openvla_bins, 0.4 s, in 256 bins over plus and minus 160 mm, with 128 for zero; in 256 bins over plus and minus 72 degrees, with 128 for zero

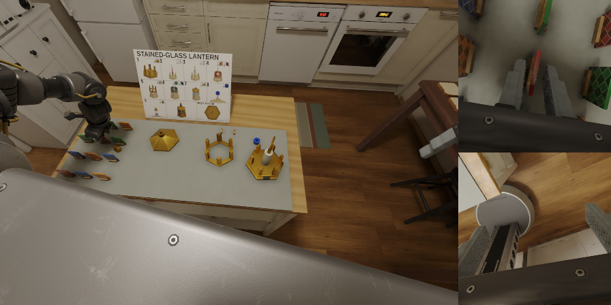R 456 11 364, 0 51 86, 97 22 -13, 110. L -560 -68 807, -47 42 78, 9 -85 51, 22. Base. Head 15 59. Camera 716, 0 -51 -86

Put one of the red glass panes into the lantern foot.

128 128 128 128 128 128 255 129 128 128 128 128 128 0 128 128 128 128 128
